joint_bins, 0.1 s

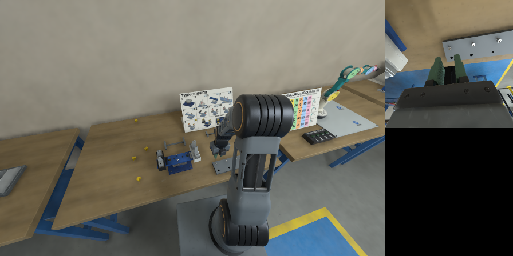R joints 11 21 129 0 30 -17, 400 -65 114, 0 0 -100, 10 -99 0, 24. Torso joints 585. Base. Head -10 46. Camera 20 152 763, 68 -12 -72, -17 -98 0

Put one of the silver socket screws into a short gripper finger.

128 139 126 128 119 128 62 128 128 128 128 128 128
